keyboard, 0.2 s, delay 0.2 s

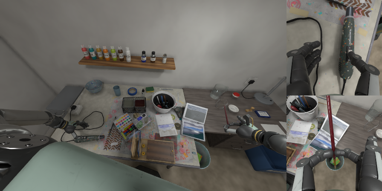R 526 588 272, -11 72 69, 95 -13 28, 1, tips 0 -11 129, 23 87 142, 0 8 131, -23 79 145. L -487 808 316, 47 88 4, 12 -1 -99, 70, tips 0 45 144, 23 -43 147, 0 -43 147, -23 -43 147. Base. Head 17 49. Camera 880, 0 75 66, 100 0 0

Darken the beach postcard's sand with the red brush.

R> x1 L> d9 r5 s15 k1 j2 z3 thumb 0 2 0 index 0 -2 0 middle 0 -2 0 ring 0 -2 0
